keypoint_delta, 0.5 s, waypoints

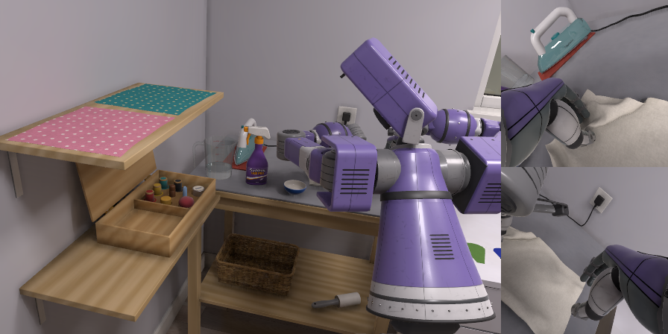R 559 563 1424, 0 100 5, -1 -5 100, 41, tips 15 19 125, 21 74 125, 4 75 126, -12 75 122. L 326 659 1488, 0 100 0, 85 0 -53, 23, tips 15 -28 125, 21 -67 125, 4 -65 125, -13 -67 121. Base. Camera 676, 2 40 92, 100 -6 0

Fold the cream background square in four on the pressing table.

Rt500500500i500500500m500500500r500500500 L500502500486499509514499491t500491500i500508500m500510500r500508500 B500500500
